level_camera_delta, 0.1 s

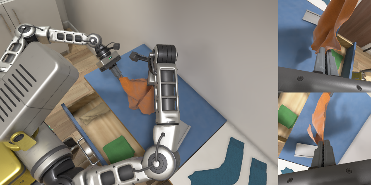R 113 603 435, -2 96 28, 8 -28 96, 2. L -5 757 540, 61 56 -56, -56 -19 -81, 2. Base. Camera 1789, 9 85 52, 99 -11 0

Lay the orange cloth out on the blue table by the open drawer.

R501510490503509511501 L494491501509505505503 B500500500
